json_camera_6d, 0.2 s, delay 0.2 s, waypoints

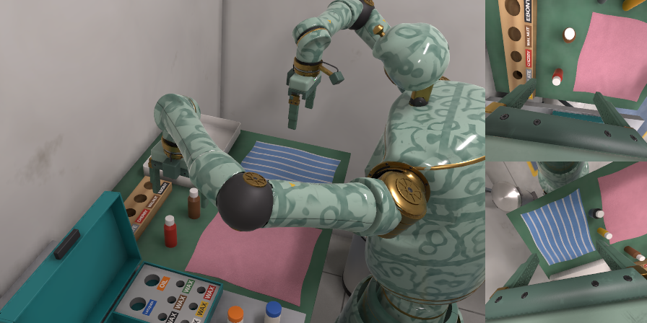R 152 -124 1260, -4 80 59, -45 51 -73, 110. L -140 74 1091, -5 81 59, 93 25 -27, 110. Base. Camera 869, 5 -80 -60
{"right": {"position": [0.152, -0.124, 1.260], "rotation": [0.891, 0.300, -0.341, -0.452, 0.514, -0.729], "gripper": 0.110}, "left": {"position": [-0.140, 0.074, 1.091], "rotation": [0.366, -0.533, 0.763, 0.930, 0.251, -0.270], "gripper": 0.110}, "base": [0.000, 0.000, 0.000]}

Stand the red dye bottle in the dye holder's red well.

{"right": {"position": [0.153, -0.124, 1.259], "rotation": [0.891, 0.301, -0.340, -0.452, 0.515, -0.729], "gripper": 0.110}, "left": {"position": [-0.139, 0.073, 1.090], "rotation": [0.366, -0.542, 0.757, 0.930, 0.245, -0.274], "gripper": 0.110}, "base": [0.028, -0.009, 0.038]}
